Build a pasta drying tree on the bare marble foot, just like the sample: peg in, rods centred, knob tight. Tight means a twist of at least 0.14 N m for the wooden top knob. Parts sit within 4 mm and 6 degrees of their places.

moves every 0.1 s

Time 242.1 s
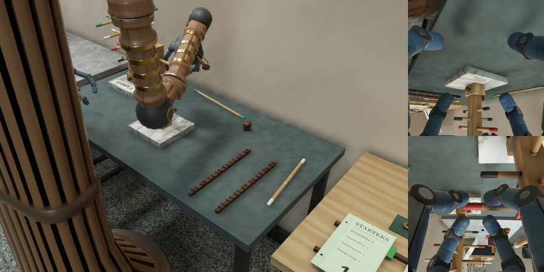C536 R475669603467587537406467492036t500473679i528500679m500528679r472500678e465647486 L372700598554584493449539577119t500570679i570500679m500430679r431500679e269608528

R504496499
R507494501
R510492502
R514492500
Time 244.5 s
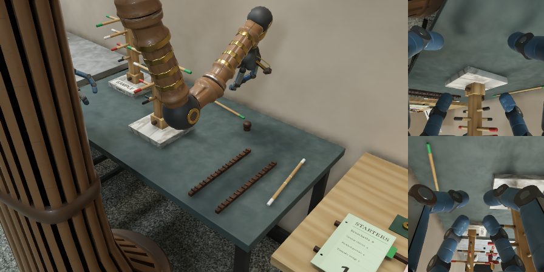C536 R529665573474592530403476491036t500473679i528500679m500528679r472500678e484645482 L372700598554584493449539577119t500570679i570500679m500430679r431500679e269608528

R523504482498499498500e516497490
R531506477497499497500e519496487
R537508473497499497500e520495487
R538509471497499496500e517495488
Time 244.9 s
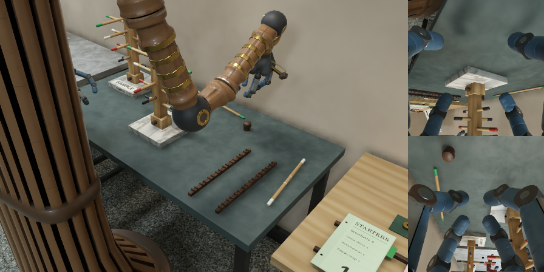C536 R543669563478594525403480491036t500473679i528500679m500528679r472500678e491643477 L372700598554584493449539577119t500570679i570500679m500430679r431500679e269608528

R537510471496498496500
R536512472495498495500
R536515472495499495500
R535518472495499495500
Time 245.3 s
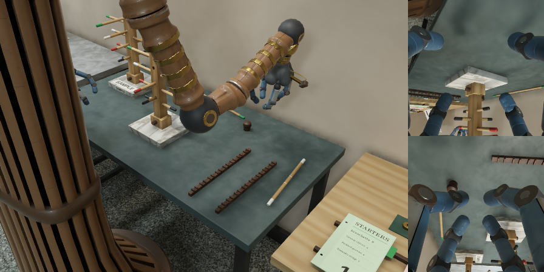C536 R559675551483597518402485489036t500473679i528500679m500528679r472500678e497642473 L373700598554584494449539577119t500570679i570500679m500430679r431500679e269608528

R535520472495498494500
R532523474495498494500
R530526475495498494500
R529530477495498494500
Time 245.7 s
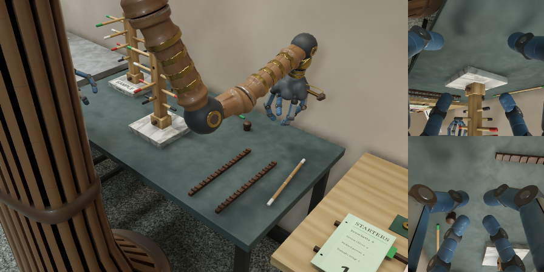C536 R573686539490599510401491487036t500473679i528500679m500528679r472500678e500640470 L373700598554584494449539577119t500570679i570500679m500430679r431500679e269608528

R528533478495498494500
R524535479495498494500
R521537479495499494500
R519539480496499494500
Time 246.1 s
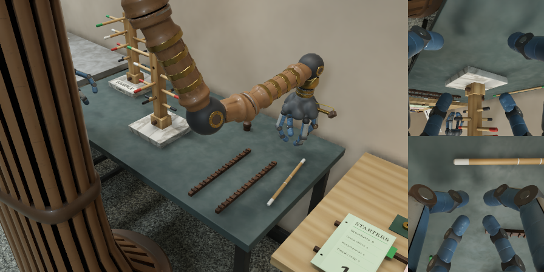C536 R584703529496600503401497485036t500473679i528500679m500528679r472500678e501640468 L373700598554584494449539577119t500570679i570500679m500430679r431500679e269608528

R517537482497499496500
R513532486498499497500
R510524490
R505516494
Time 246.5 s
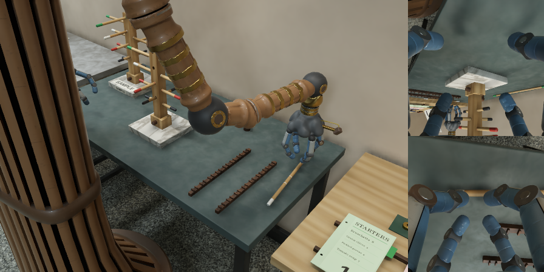C536 R590715524499600500401499484036t500473679i528500679m500528679r472500678e503639468 L373700598554584494449539577119t500570679i570500679m500430679r431500679e269608528

R503508497
hold
hold
hold
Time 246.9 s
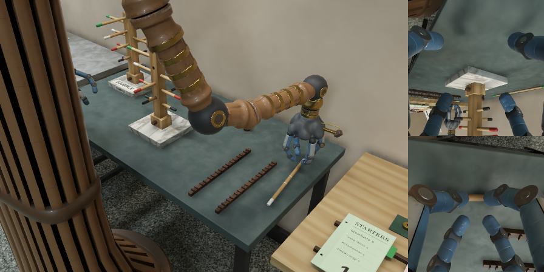C536 R590717523500600500401500484036t500473679i528500679m500528679r472500678e503639468 L373700598554584494449539577119t500570679i570500679m500430679r431500679e269608528

hold
hold
hold
R499500500
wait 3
R500500499t500504500i496500500m500496500r504500500
R500501500t500505500
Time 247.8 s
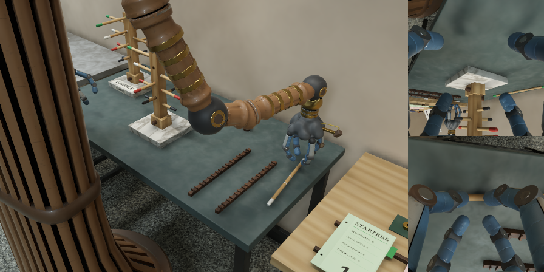C536 R590717523500600500401500484035t500473679i528500679m500528679r472500679e503639468 L373700598554584494449539577119t500570679i570500679m500430679r431500679e269608528

R501504500t500504500i495500500m500495500r504500500
R501506500t500502499i497500499m500497499r503500499
R500508500t500505498i492500497m500492497r508500497
R500508500t500501499i498500499m500498499r501500499
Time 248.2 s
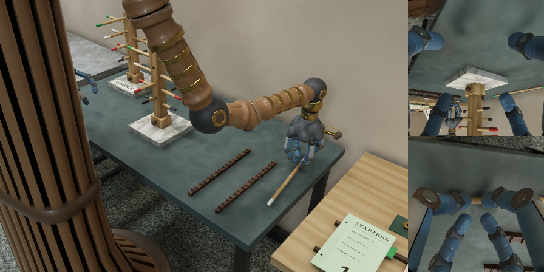C536 R591720524500600500401500484024t500478678i522500678m500522678r477500678e503639468 L373700598554584494449539577119t500570679i570500679m500430679r431500679e269608528

R500508500t500504499i494500498m500494498r505500498
R499507500t500497502i503500502m500503502r497500502
R499506499
R499505498
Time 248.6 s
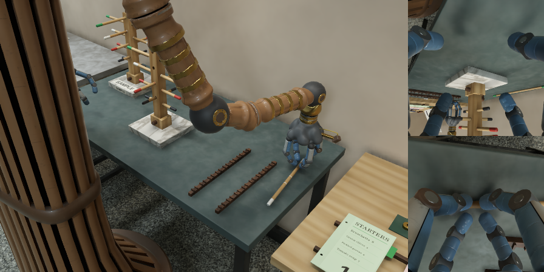C536 R591723524500600500401500484023t500478679i521500678m500521678r478500678e504639469 L373700598554584494449539577119t500570679i570500679m500430679r431500679e269608528

R500504499t500499500
R500503499
R500503499
hold
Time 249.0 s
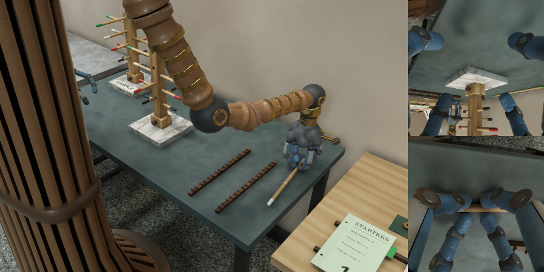C536 R591725524500600500401500484025t500477679i522500679m500522679r477500679e504639469 L373700598554584494449539577119t500570679i570500679m500430679r431500679e269608528

R500501500
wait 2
Rt500502500i497500500m500497500r502500500
R499501499t500508500i495500500m500495500r508500500
Rt500510500r510500500
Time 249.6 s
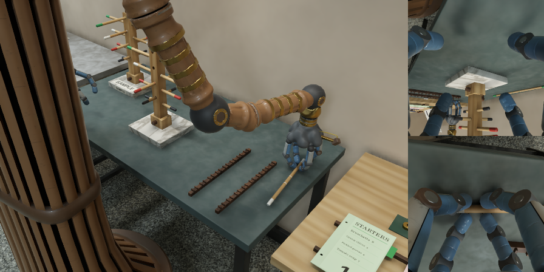C536 R591726524500600500401500484021t500480679i520500679m500520679r479500679e504639469 L373700598554584494449539577119t500570679i570500679m500430679r431500679e269608528

Rt500505500i495500500m500495500r505500500
R499502499t500501499i498500499m500498499r502499499
Rt500504497i494500497m501493496r507499496
R499502499t500506496i493500496m501492495r509499495
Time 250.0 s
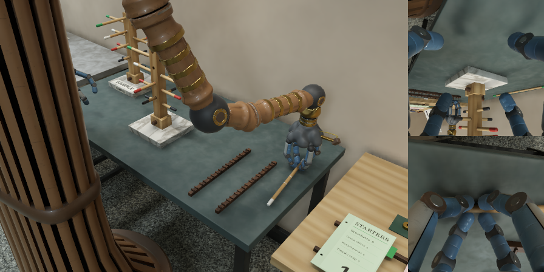C536 R591726524500600500401500484015t500483679i517500678m499517678r483501679e504639469 L373700598554584494449539577119t500570679i570500679m500430679r431500679e269608528

Ri494501497
Rm502495497r507498496
Ri497502498r506497497
hold
hold
Rm503496498r506495497
R499502499
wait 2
R499501499
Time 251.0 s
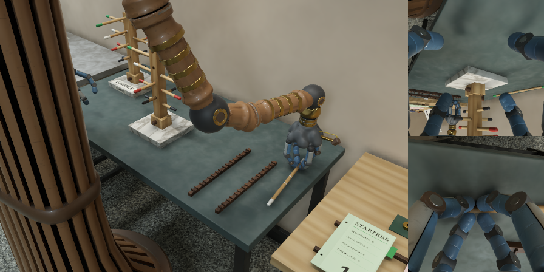C536 R591726524500600500401500484013t500484678i516499677m499516677r484502678e504639469 L372700598554584494449539577119t500570679i570500679m500430679r431500679e269608528

R499500498i497503499r506494497
R499498498
R499495499
R500493499
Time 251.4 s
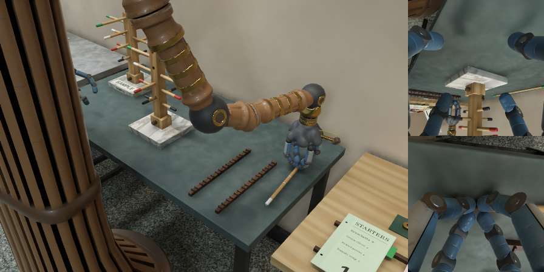C536 R591725524500600500401500484010t500486677i516500678m499516677r485500678e503639469 L373700598554584494449539577119t500570679i570500679m500430679r431500679e269608528

R500492499i495503497m503495498r506496496
R500492499t500504498i494503497m503494498r508496496
R499493500t500505498i492500495m501492496r509500495
Ri491500495m501491495r510500495
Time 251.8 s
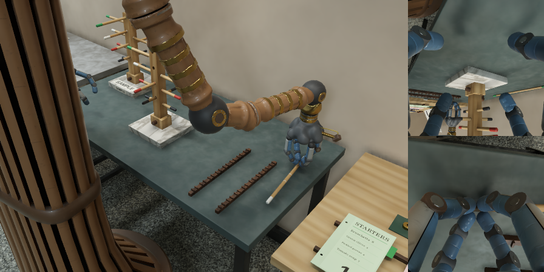C536 R591722524500600500401500484009t500487677i515499677m499515678r485501678e503639469 L373700598554584494449539577119t500570679i570500679m500430679r431500679e269608528

Rt500506497i489500494m501490494r511500494
R500499499t500506496i489501494m501489493r511498493
hold
hold
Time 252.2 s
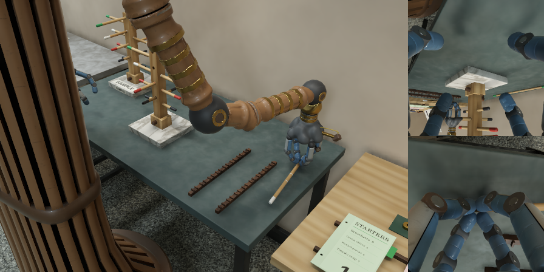C536 R591722524500600500401500484008t500487676i514498677m498515677r486503677e503639469 L373700598554584494449539577119t500570679i570500679m500430679r431500679e269608528

hold
R500498499
R500496499
R500495499
R499493500
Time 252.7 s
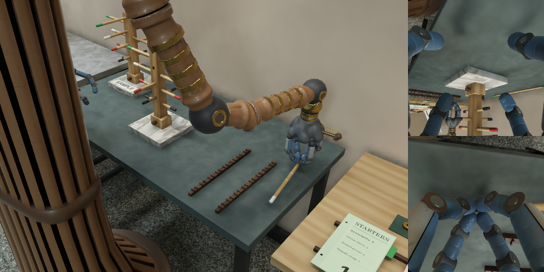C536 R591720524500600500401500484008t500487676i514498677m498515677r486503677e503639468 L373700598554584494449539577119t500570679i570500679m500430679r431500679e269608528

R499489503
R499485506
R499481510
R499478513501501501500
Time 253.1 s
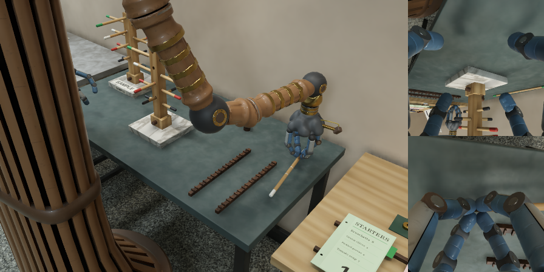C536 R591714527500600500401500484008t500487676i514498677m498514677r486503677e504639469 L373700598554584494449539577119t500570679i570500679m500430679r431500679e269608528

R499475515502501502500
R497473517502501503500
R495471521502501504500
R494470526503501505500
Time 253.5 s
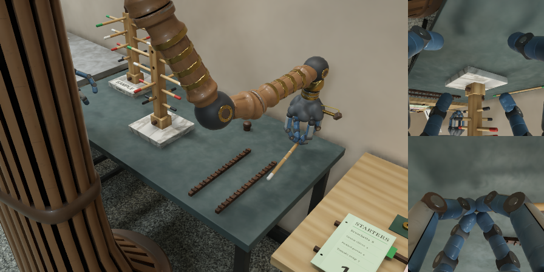C536 R589703535497600503401497485008t500487676i514498677m498514677r486503677e508637471 L373700598554584494449539577119t500570679i570500679m500430679r431500679e269608528

R493470527504501505500
R491472527505502506500
R489473528506502507500
R488475529506502507500
